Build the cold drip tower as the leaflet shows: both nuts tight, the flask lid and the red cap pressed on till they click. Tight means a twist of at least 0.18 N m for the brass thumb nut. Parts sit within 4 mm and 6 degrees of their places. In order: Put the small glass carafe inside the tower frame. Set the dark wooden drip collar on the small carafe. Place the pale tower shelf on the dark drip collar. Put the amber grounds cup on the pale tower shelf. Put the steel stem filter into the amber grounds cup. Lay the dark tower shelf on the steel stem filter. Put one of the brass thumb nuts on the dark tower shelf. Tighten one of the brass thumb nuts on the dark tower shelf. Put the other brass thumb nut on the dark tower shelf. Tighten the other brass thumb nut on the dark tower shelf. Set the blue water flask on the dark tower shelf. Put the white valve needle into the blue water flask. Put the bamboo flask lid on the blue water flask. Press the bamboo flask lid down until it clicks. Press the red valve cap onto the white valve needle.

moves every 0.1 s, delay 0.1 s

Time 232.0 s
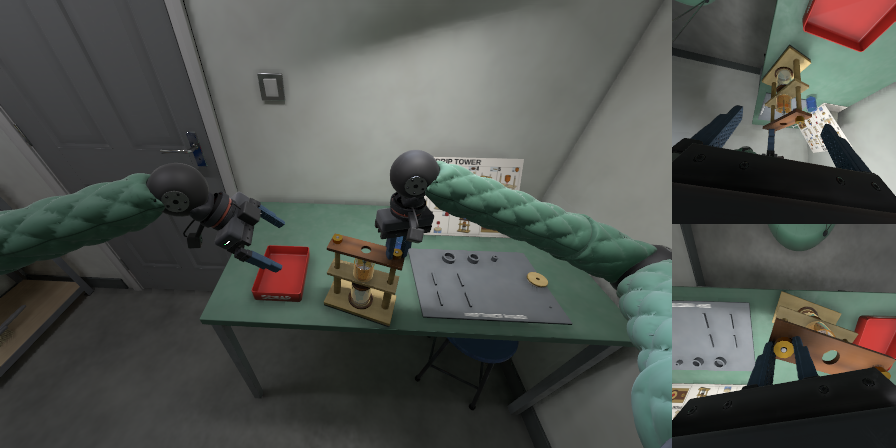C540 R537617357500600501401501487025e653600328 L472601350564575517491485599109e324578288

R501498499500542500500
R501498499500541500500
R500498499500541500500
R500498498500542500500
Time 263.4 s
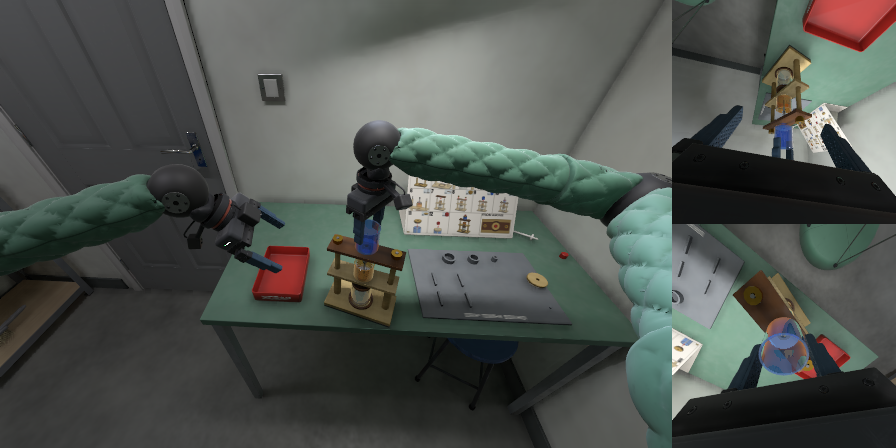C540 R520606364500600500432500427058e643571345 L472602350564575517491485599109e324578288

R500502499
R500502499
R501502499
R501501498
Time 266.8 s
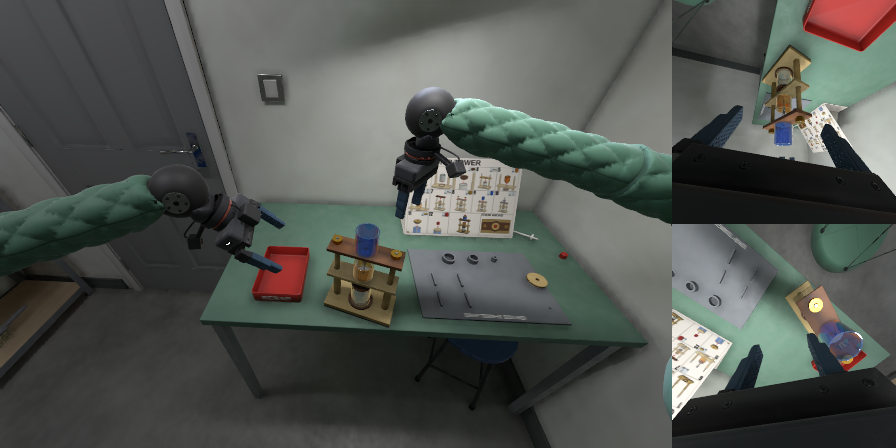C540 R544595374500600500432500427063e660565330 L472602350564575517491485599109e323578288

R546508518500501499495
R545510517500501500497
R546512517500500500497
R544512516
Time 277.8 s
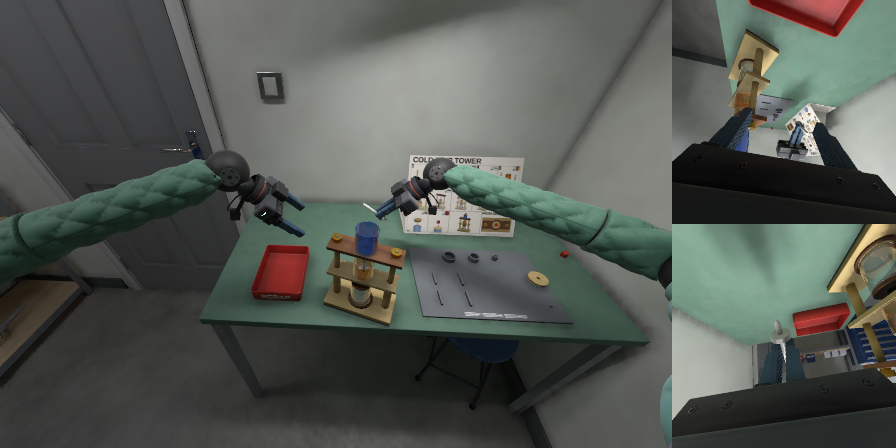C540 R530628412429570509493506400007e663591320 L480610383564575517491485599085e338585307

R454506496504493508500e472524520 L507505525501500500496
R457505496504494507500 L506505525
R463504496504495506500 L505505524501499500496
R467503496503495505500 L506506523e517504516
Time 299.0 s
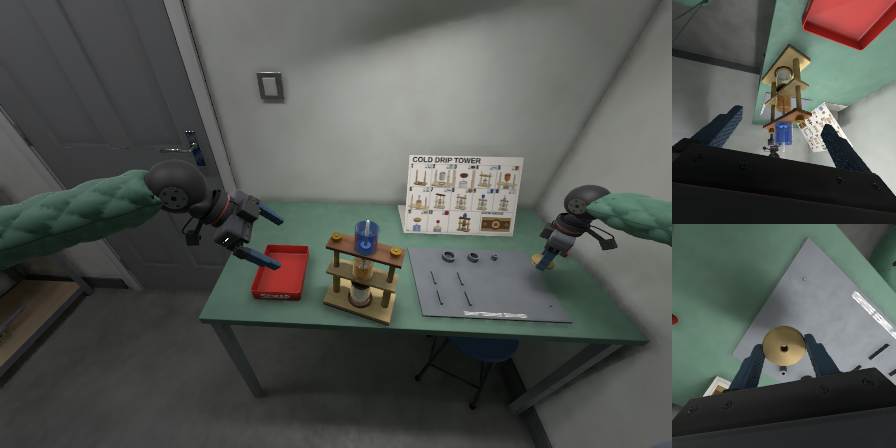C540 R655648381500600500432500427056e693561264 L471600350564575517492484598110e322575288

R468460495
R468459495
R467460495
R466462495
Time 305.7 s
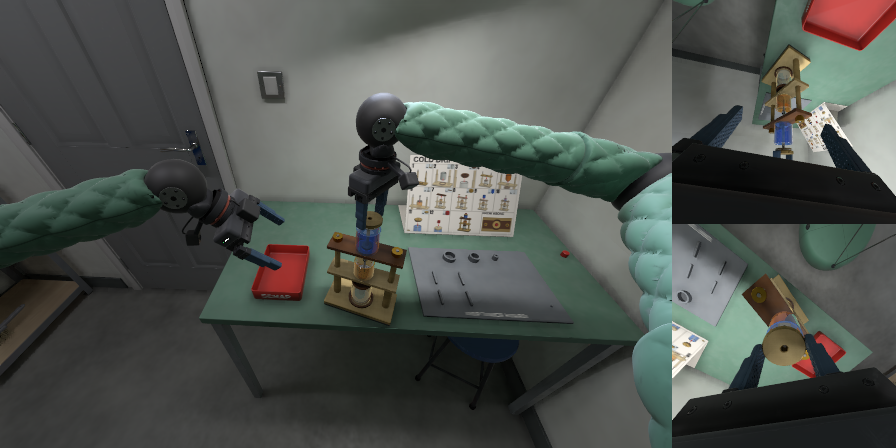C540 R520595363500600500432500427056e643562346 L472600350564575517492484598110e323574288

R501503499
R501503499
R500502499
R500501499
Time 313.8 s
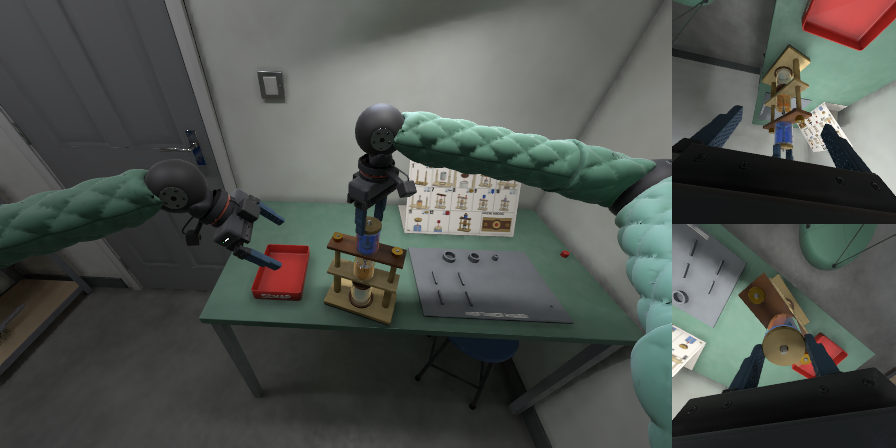C540 R520599363500600500432500427056e643564345 L472600350564575517492484598110e323574288

R501501499
hold
R501501499
hold
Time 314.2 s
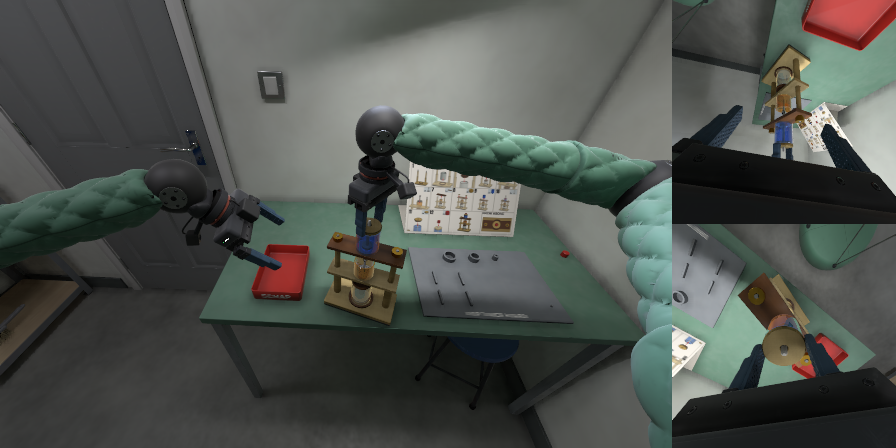C540 R520600363500600500432500427056e644565345 L472600350564575517492484598110e323574288

R501499499
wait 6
R500501499
R500504499
R500506498
R501508499
R501508499
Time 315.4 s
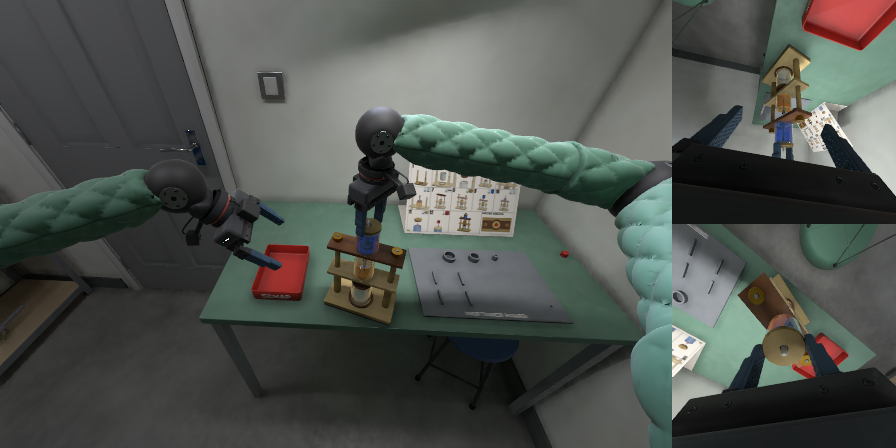C540 R520600364500600500432500427056e643565346 L472600350564575517492484598110e323575288

R501509498
R501510499
hold
hold
hold
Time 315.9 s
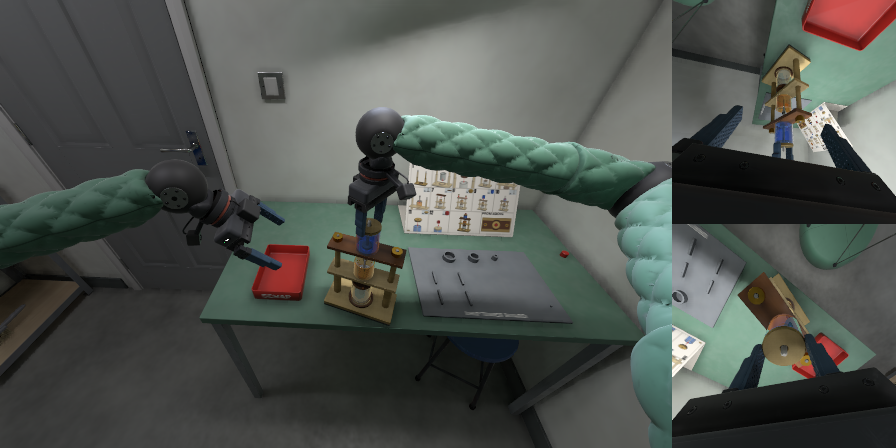C540 R520601364500600500432500427056e644565346 L472600350564575517492484598110e323575289

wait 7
R501503499
R501506499
hold
R500505498
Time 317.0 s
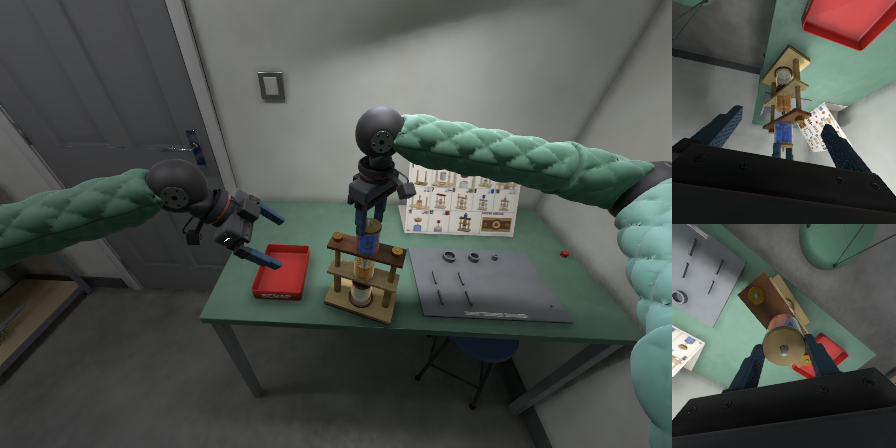C540 R520600364500600500432500427056e643565346 L472600350564575517492484598110e323575289

R501504498
R501503498
R501502498
hold
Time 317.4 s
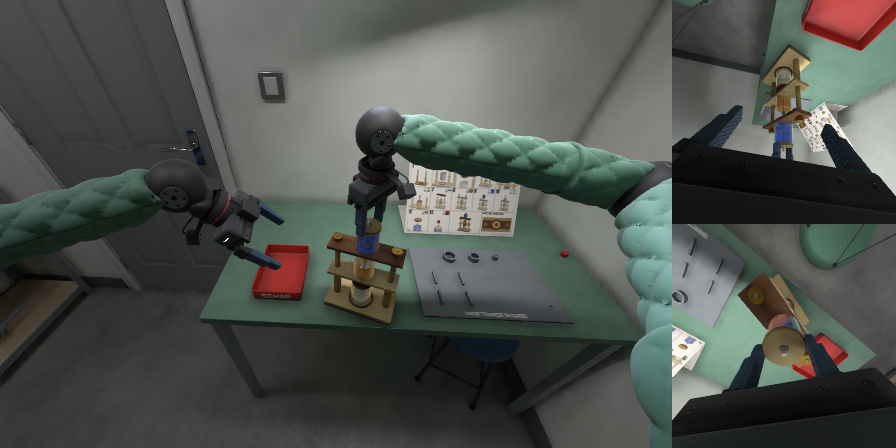C540 R520600364500600500432500427056e644565346 L472600350564575517492484598110e323575288

hold
hold
hold
hold
hold
hold
R501501498
R501500498
hold
R500499499
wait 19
R501498499
hold
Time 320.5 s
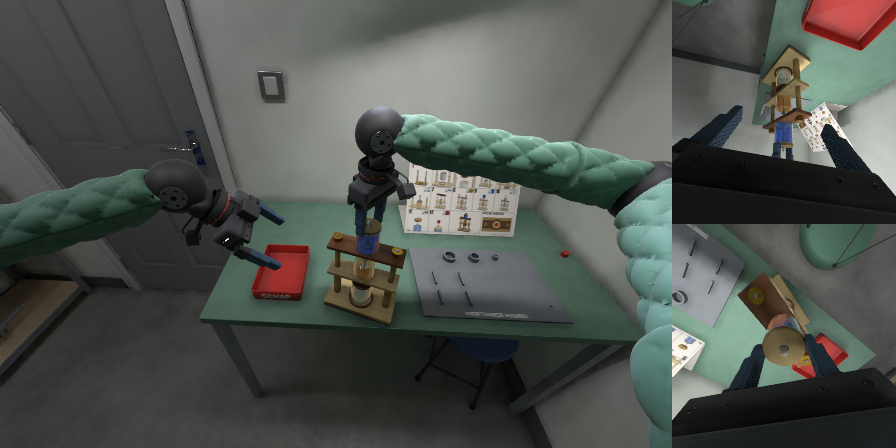C540 R520600363500600500432500427056e643565345 L472600350564575517492484598110e323574288

hold
hold
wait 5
R501496499
R501494499
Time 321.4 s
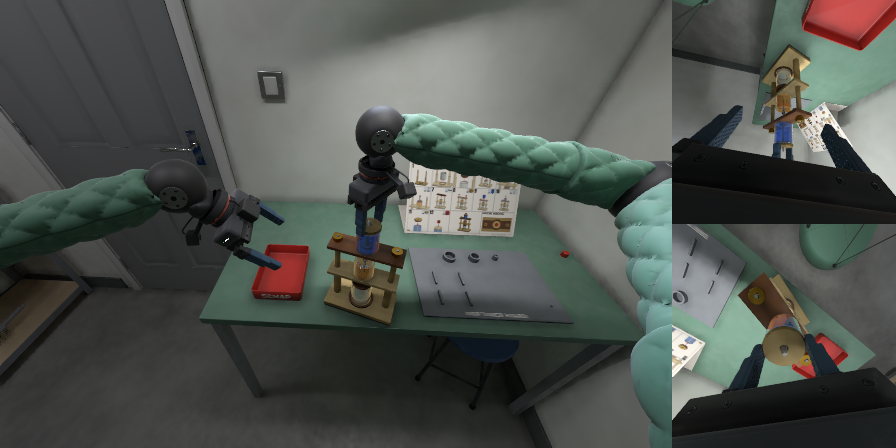C540 R520600363500600500432500427056e643565345 L472600350564575517492484598110e323574288

R500492499
R500491498
R501489498
R501487498
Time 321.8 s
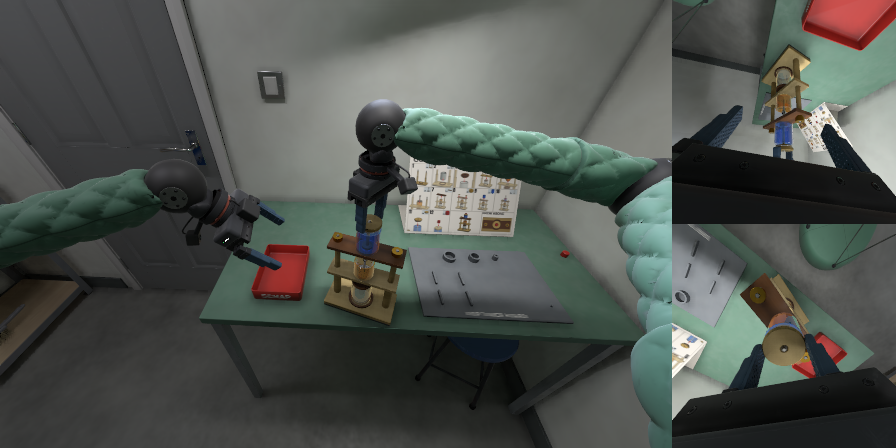C540 R520597363500600500432500427056e643564346 L472600350564575517492484598110e323574288

R501487499
R500487499
R500486499
R500486499
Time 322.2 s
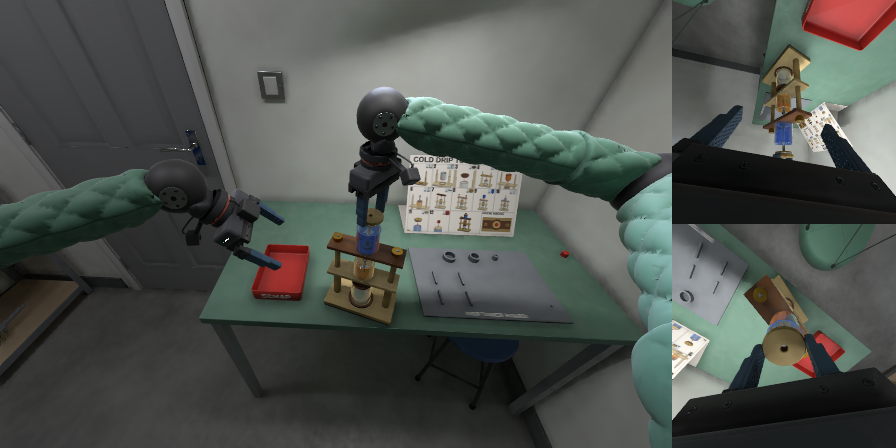C540 R520592363500600500432500427056e643562346 L472600350564575517492484598110e323574288

R501487499
R501488499
R501491499
hold
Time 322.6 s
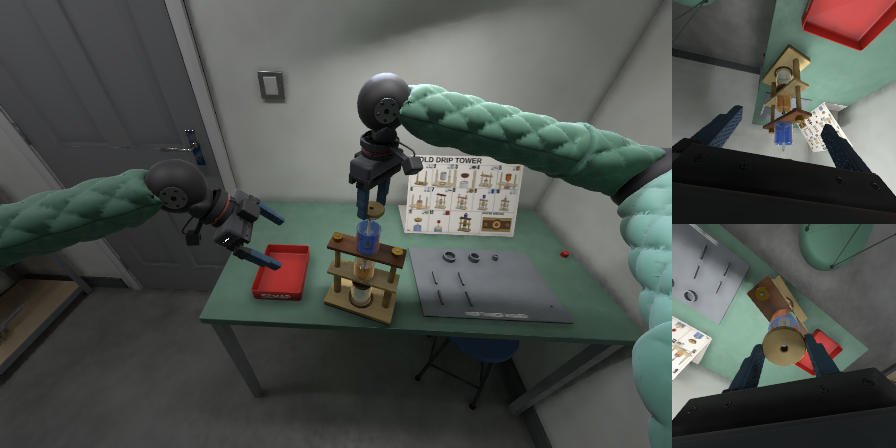C540 R521588363500600500432500427056e642560346 L472600350564575517492484598110e323574288

R500498499
hold
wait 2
R501500499
R501502499
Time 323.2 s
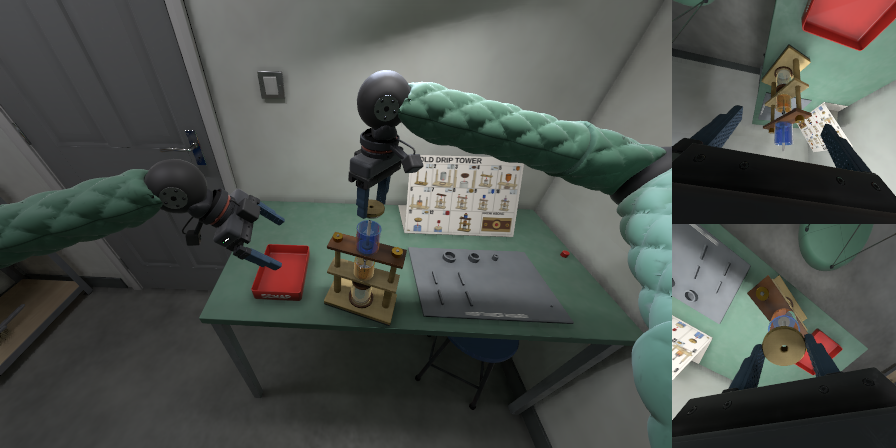C540 R520587363500600500432500427056e642559347 L472600350564575517492484598110e323574288

R501504499
R500505499
R500505499
R500505498
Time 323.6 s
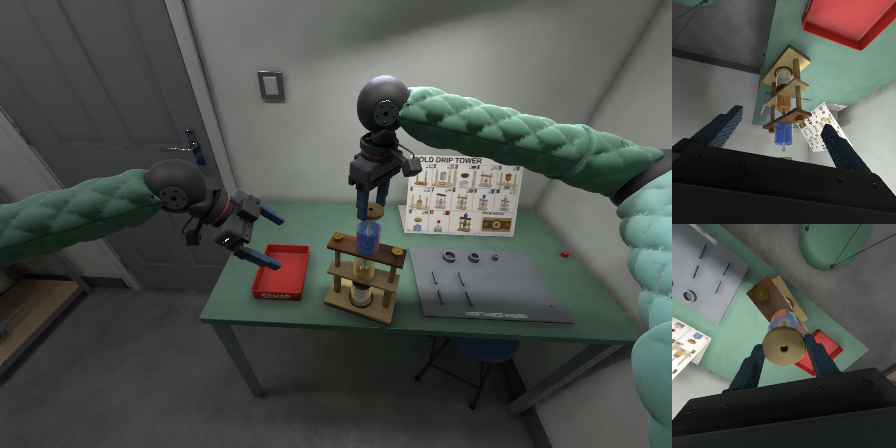C540 R520589363500600500432500427056e642560346 L472600350564575517492484598110e323574288

R501505498
R501505499
R501505499
R501504499
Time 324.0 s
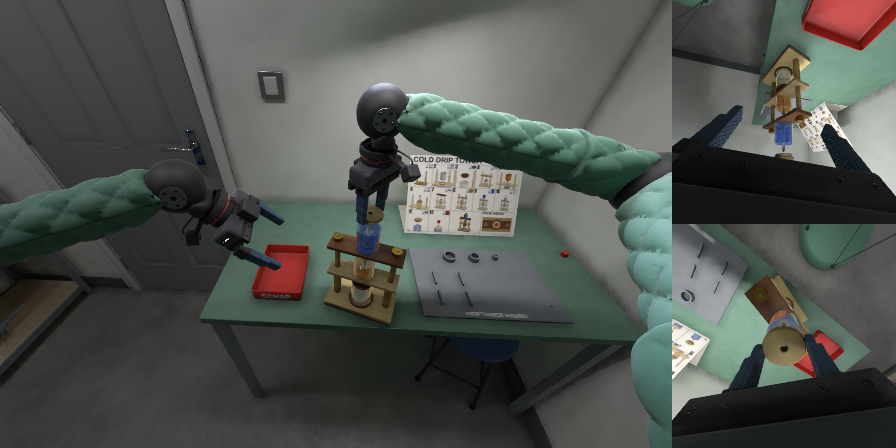C540 R520592363500600500432500427056e643562346 L472600350564575517492484598110e323574288

R501503499
R500503499
R500504499
R500504499
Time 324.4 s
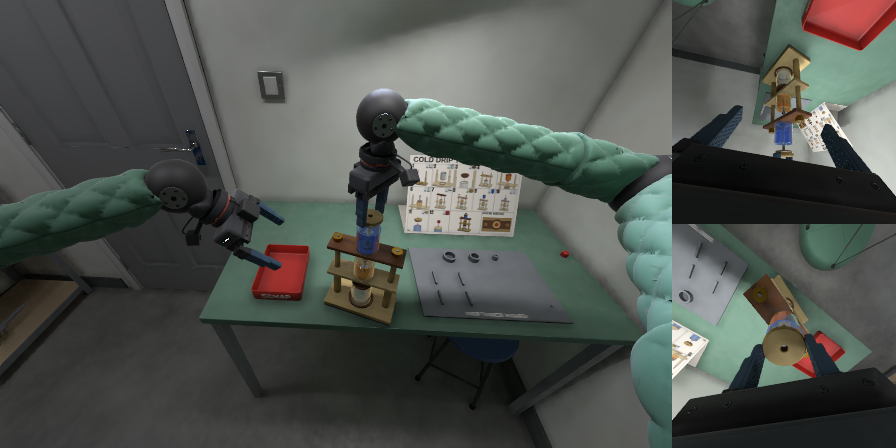C540 R520594363500600500432500427056e643563346 L472600350564575517492484598110e323574288

R501504499
R501504498
R501503498
R500503499
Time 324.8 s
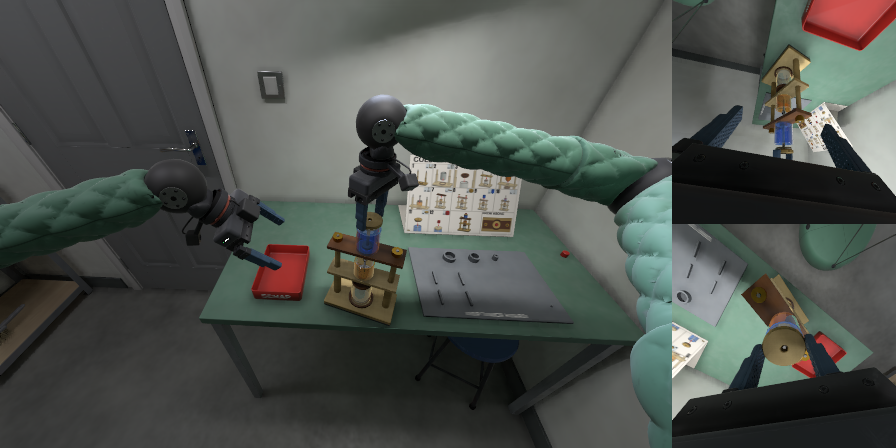C540 R520596363500600500432500427056e643564346 L472600350564575517492484598110e323574288

R500503499e498499501
R500503499e498500501
R501502499
R501502499
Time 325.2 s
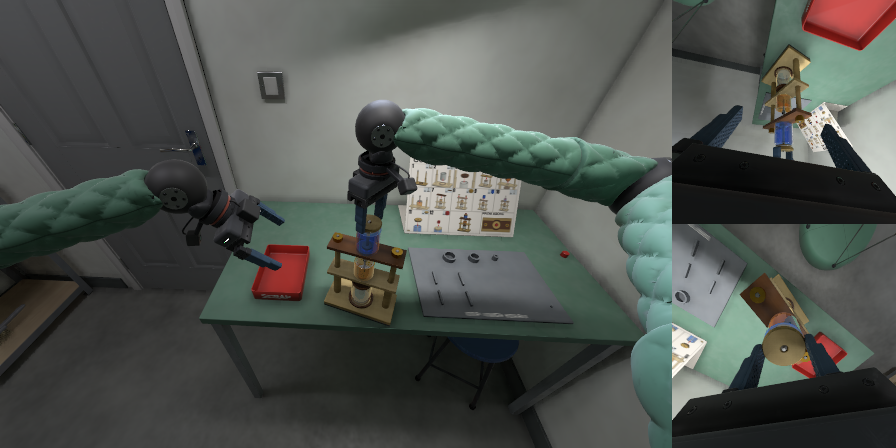C540 R520598363500600500432500427056e643564346 L472600350564575517492484598110e323575288

R501501499
R501501499
R500501499
R500501499
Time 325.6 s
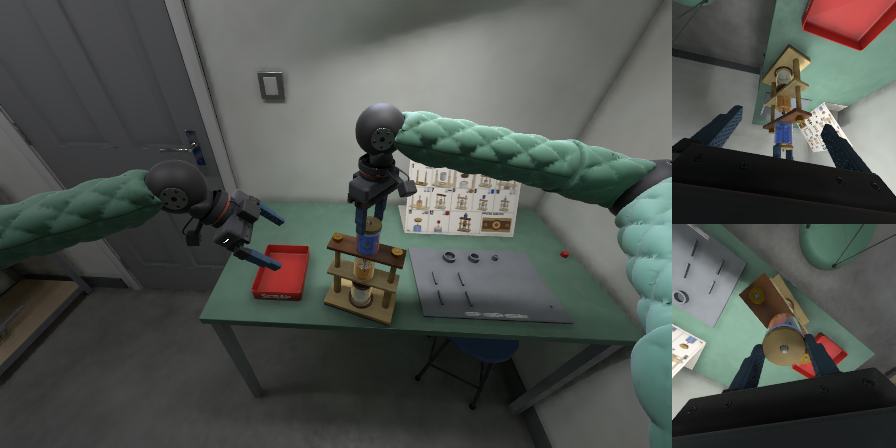C540 R520599363500600500432500427056e643565345 L472600350564575517492484598110e323575288

R500501499
R501501498
hold
R501500499
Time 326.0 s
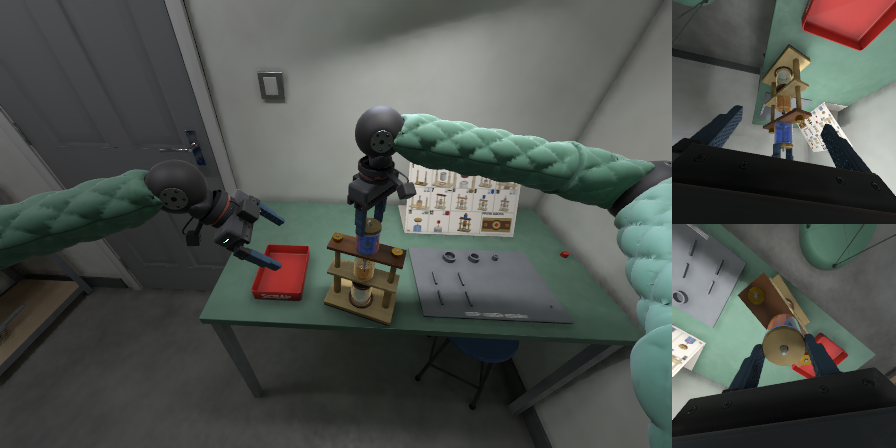C540 R520600363500600500432500427056e643565345 L472600350564575517492484598110e323575288

R500501499
R500501499
R501499499
hold
hold
R500499499
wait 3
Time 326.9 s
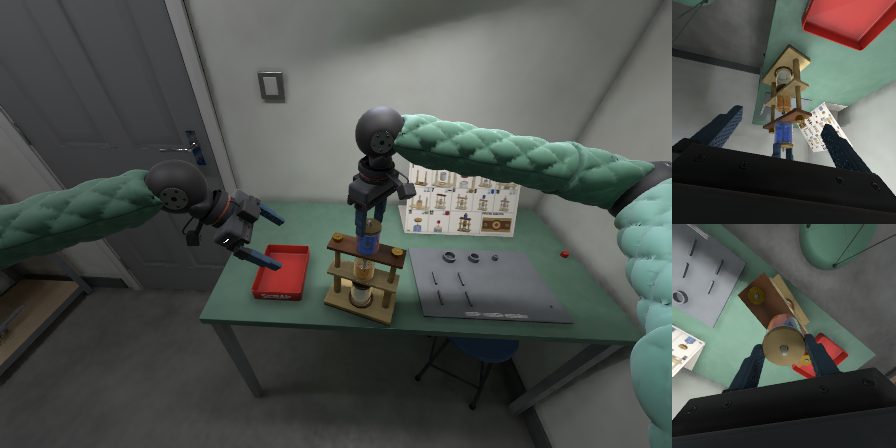C540 R520600363500600500432500427056e643565345 L472600350564575517492484598110e323575288

R501502499
R501505499
R501506499
R500507499
R500507499
hold
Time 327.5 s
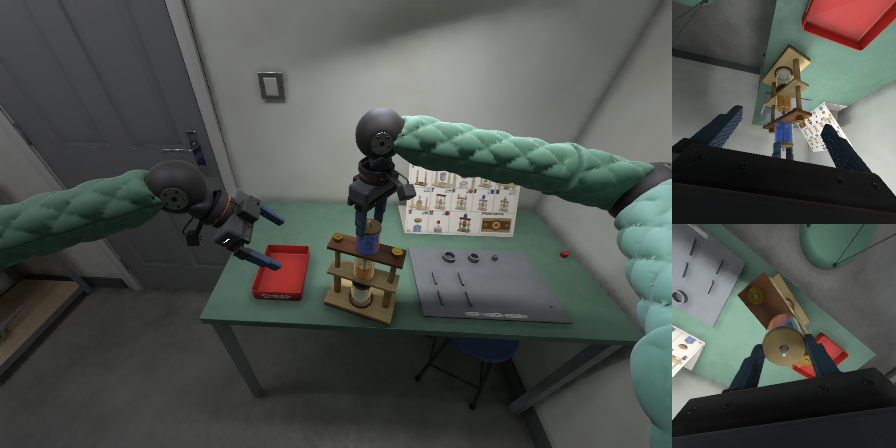C540 R520601364500600500432500427056e643566346 L472600350564575517492484598110e323575289

R500508499
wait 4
R501507499
hold
hold
R500508499
hold
hold
hold
R501501499
R501502499
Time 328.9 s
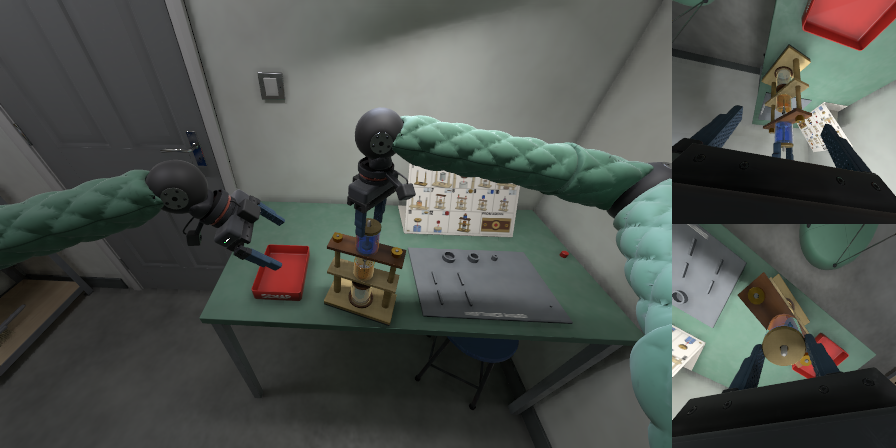C540 R520601364500600500432500427056e643566346 L472600350564575517492484598110e323575289

R501501499
R501500499500500500514
R501499499500500500510
hold
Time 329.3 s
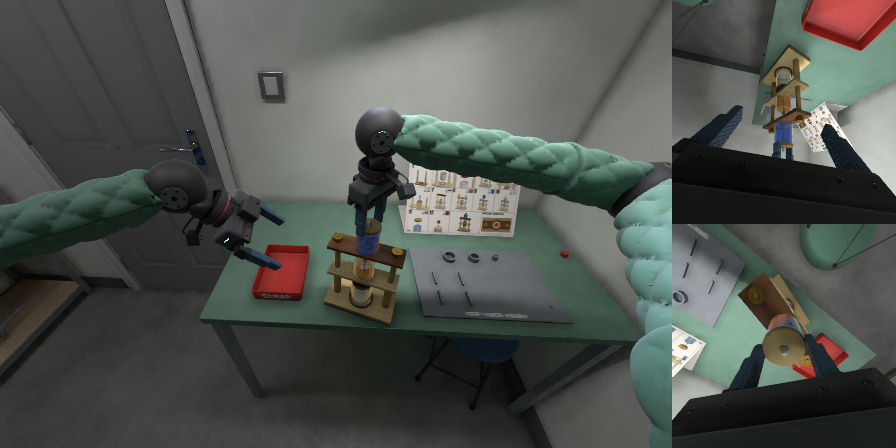C540 R520601364500600500432500427059e643566346 L472600350564575517492484598110e323575288

hold
R500498498
R500495498
R500493499
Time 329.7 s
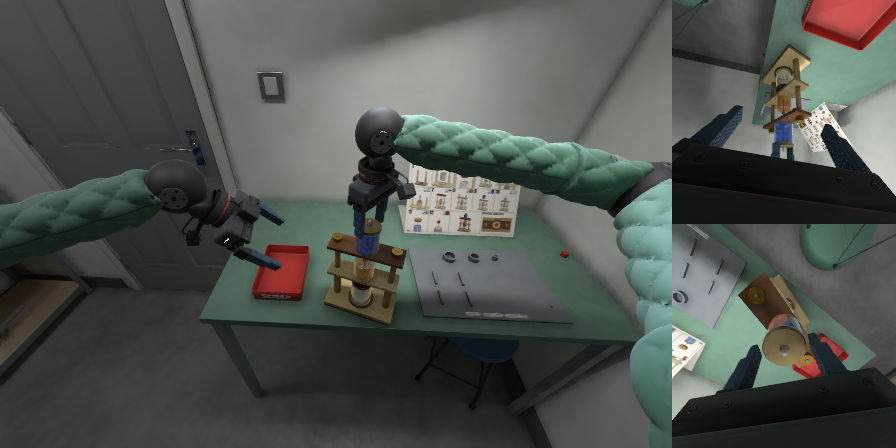C540 R520600363500600500432500427066e643566345 L472600350564575517492484598110e323575288

R501491499
R501491499
hold
R500497499
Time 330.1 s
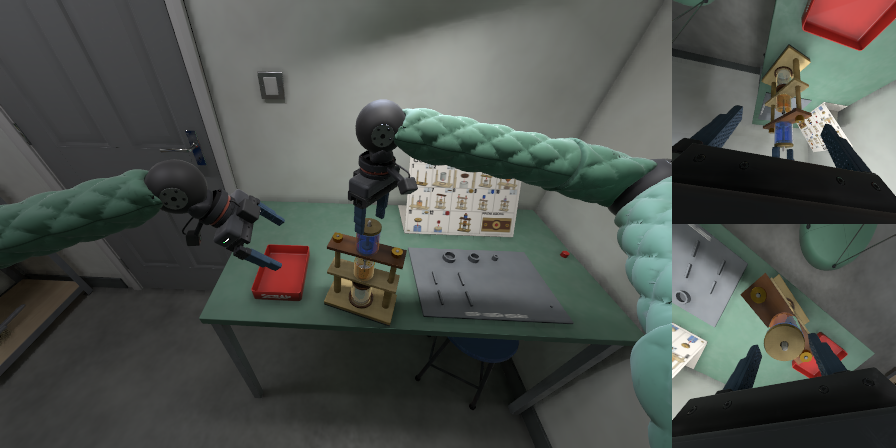C540 R520597364500600500432500427066e643564346 L472600350564575517492484598110e323575288

hold
R500499499500500500460
R501499498500500500460
R501499498500500500460
R501499499501500500466
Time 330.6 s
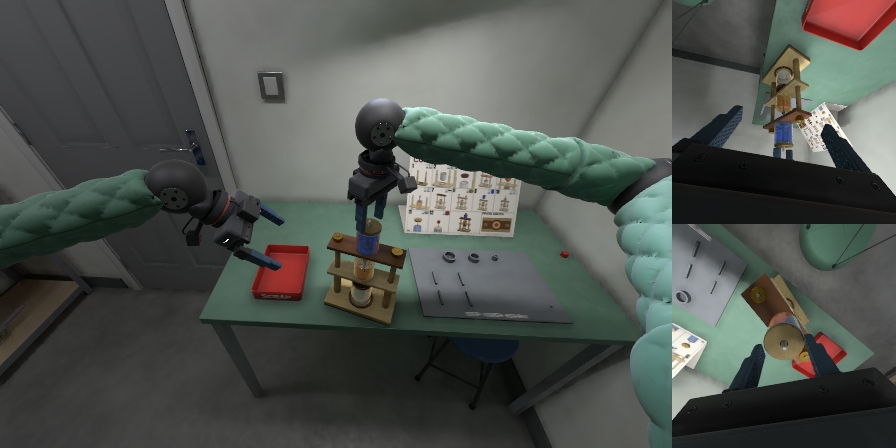C540 R520597364501600500432500427056e643564346 L472600350564575517492484598110e323575288

hold
R500498499500500500500
hold
hold
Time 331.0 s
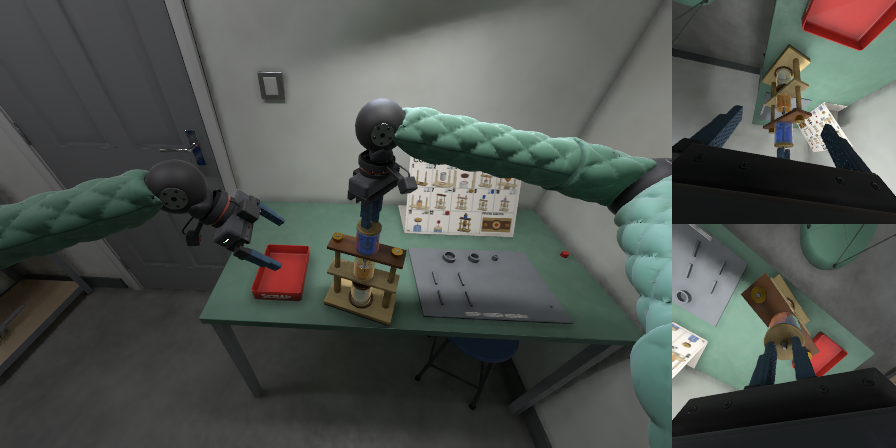C540 R520597364501600500432501427022e643564346 L472600350564575517492484598110e323575288

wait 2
R500501498
R500502498
R500503499
R500502499
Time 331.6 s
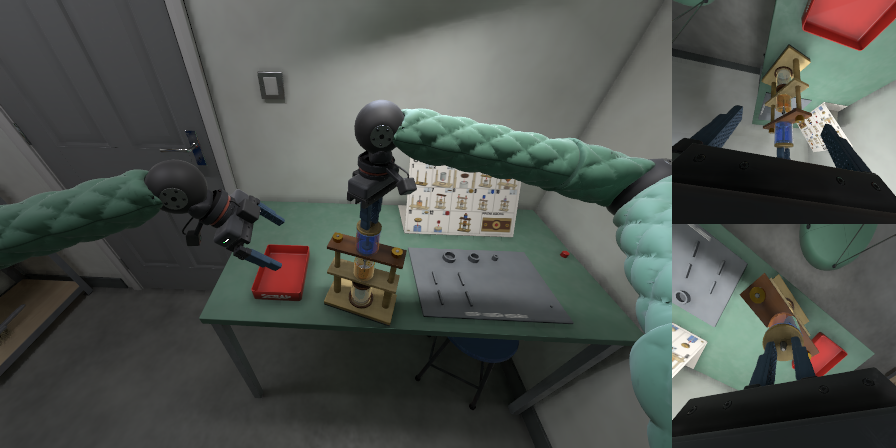C540 R520598363501600500432500427022e643564346 L472600350564575517492484598110e323575288

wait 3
R501500499
R501503499
R501506499
R501508499
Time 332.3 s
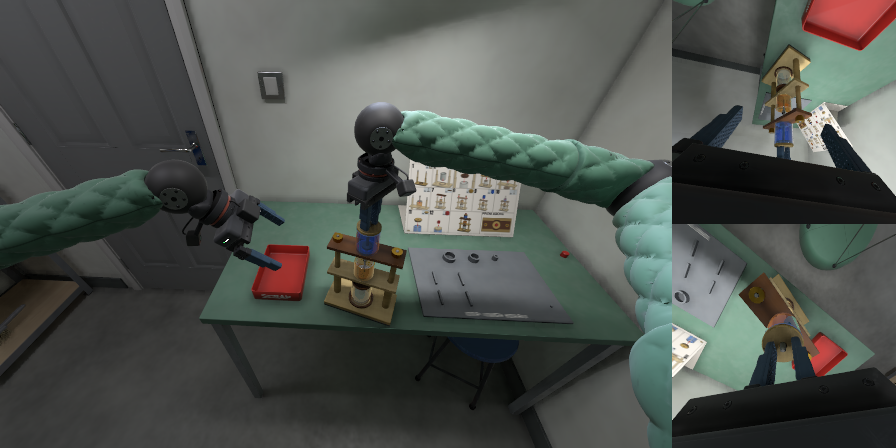C540 R520599363500600500432500427022e643565346 L472600350564575517492484598110e323575288

hold
R501509499
hold
hold
hold
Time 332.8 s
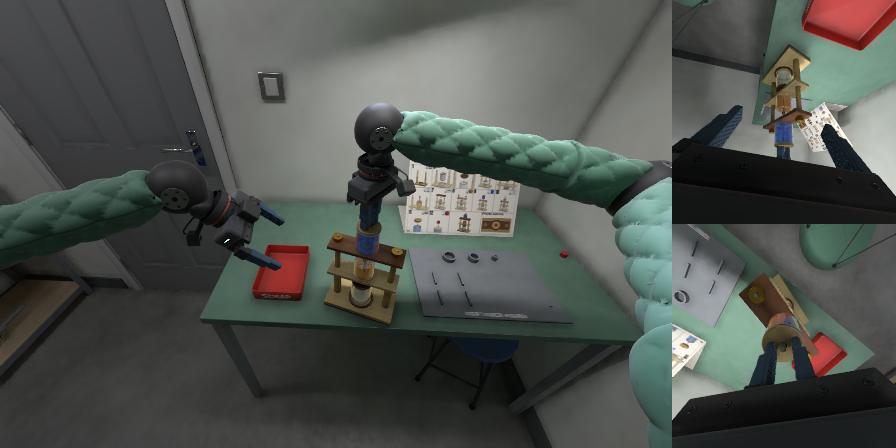C540 R520599364500600500432500427022e643565347 L472600350564575517492484598110e323575289

hold
R501508499
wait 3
R501509499
hold
hold
R501508499
hold
hold
R501509499
hold
hold
R501500499
R501501499
R501498499
R501496498500500500540
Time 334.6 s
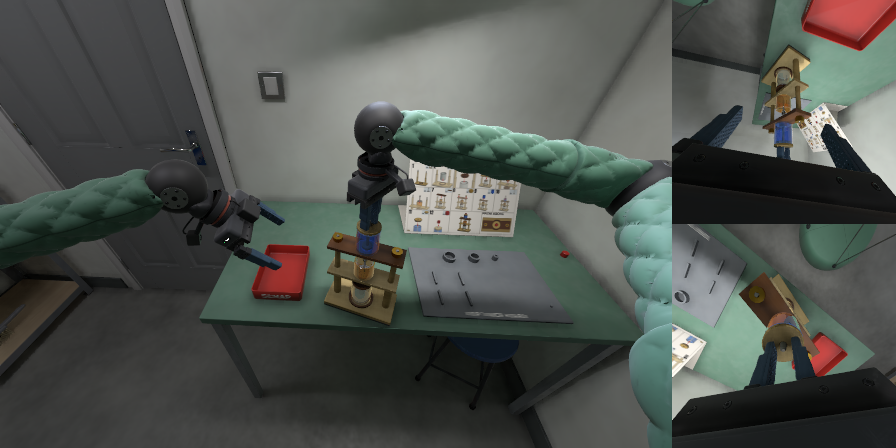C540 R520598364501600500432500427022e643565346 L472600350564575517492485598110e323575288

R501495498501500500540
R501496498501500500540
R501498498500500500540
R500499499500500500520
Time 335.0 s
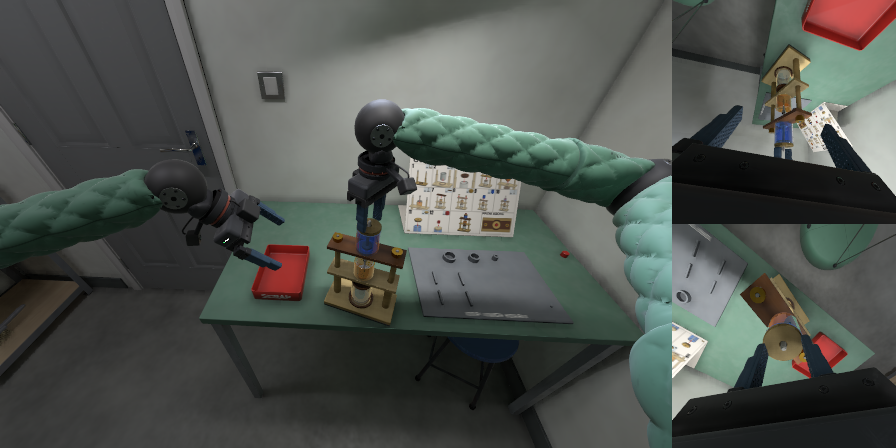C540 R520597363501600500432501427058e643564346 L472600350564575517492484598110e323574288

hold
hold
R501502499
R501504499
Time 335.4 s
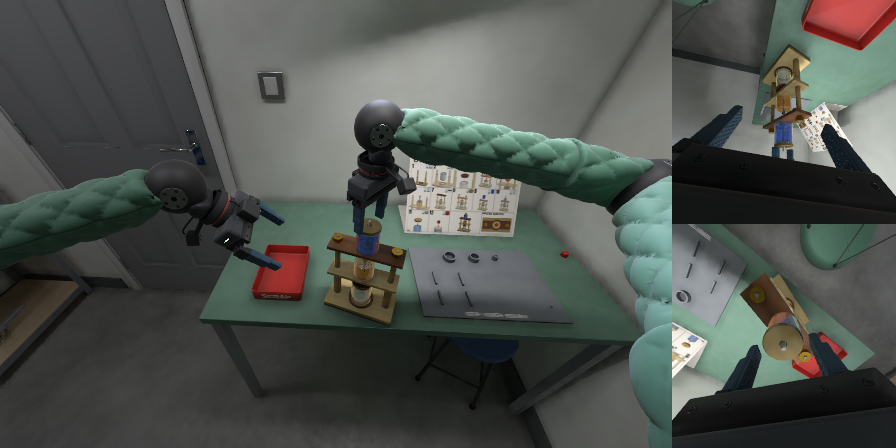C540 R520598363501600500432501427067e643564346 L472600350564575517492484598110e323575288

R501505499
R500504499
hold
hold
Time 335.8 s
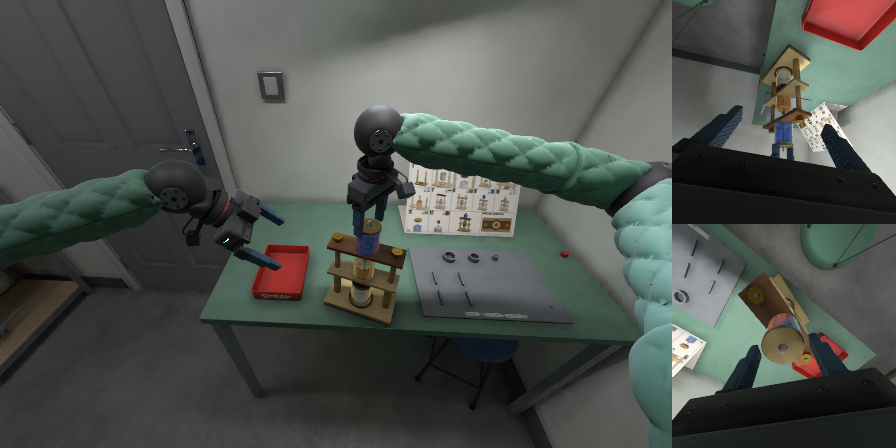C540 R520600363501600500432501427067e643566346 L472600350564575517492484598110e323575288

R501499499
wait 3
R501499499500500500497
R501499499500500500496
hold
R500499498500500500497
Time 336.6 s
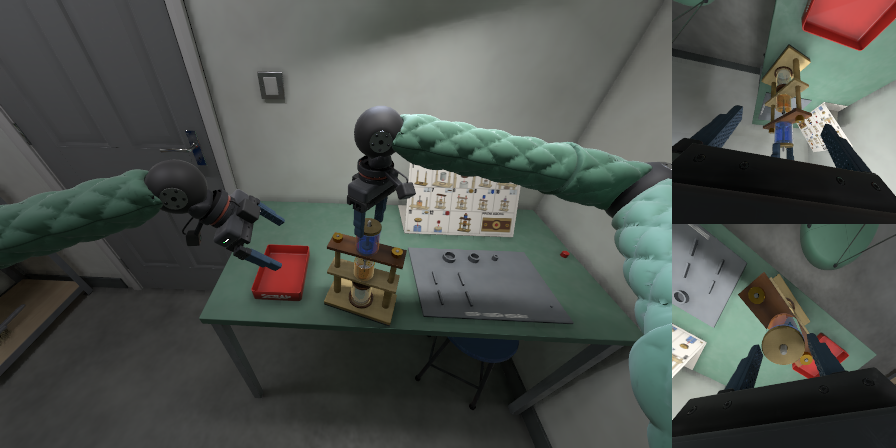C540 R520600363501600500432501427063e643566346 L472600350564575517492484598110e323575288

hold
R500499499500500500497
hold
R501499499500500501497
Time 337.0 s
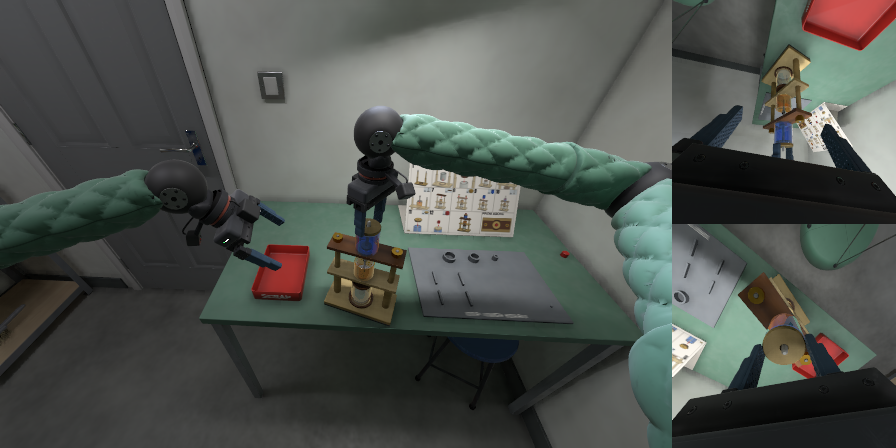C540 R520600363501600500432501427057e643566346 L472600350564575517492484598110e323575288

hold
hold
R500499499500500500496
R500499499500500500508
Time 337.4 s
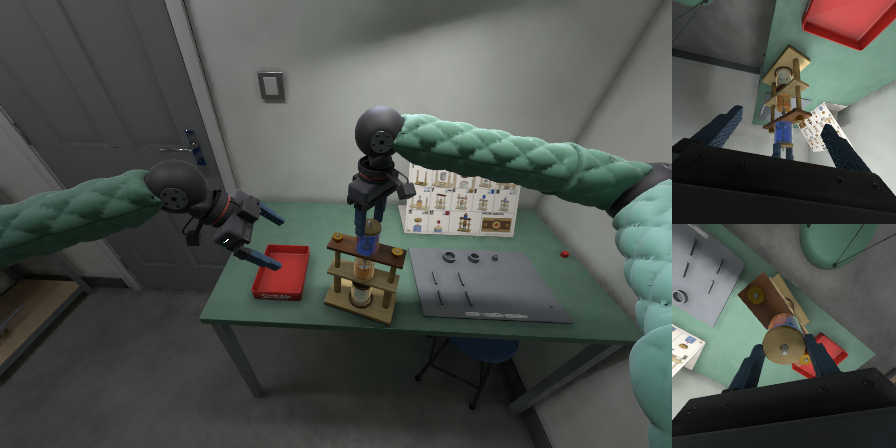C540 R520600363500600500432500427057e643566346 L472600350564575517492484598110e323575288

hold
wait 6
R501498498
hold
R500497499
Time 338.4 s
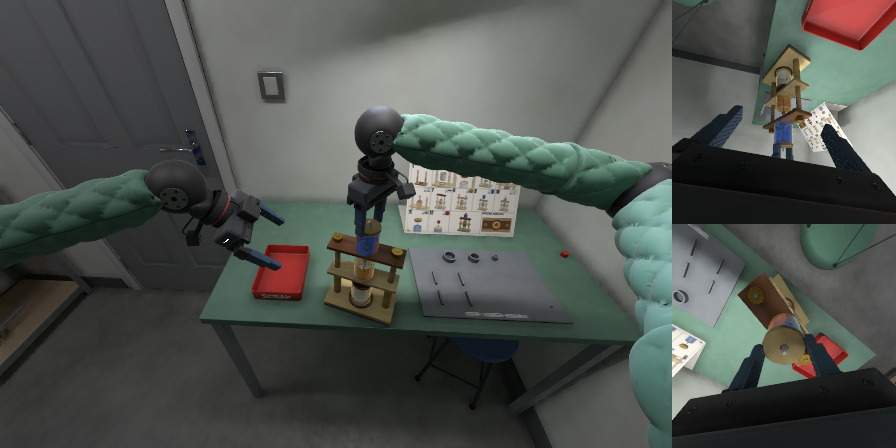C540 R520600363500600500432501427057e643566346 L472600350564575517492484598110e323575288

hold
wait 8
R501499499500500500490
R501500499500500500514
R501500499500500500513
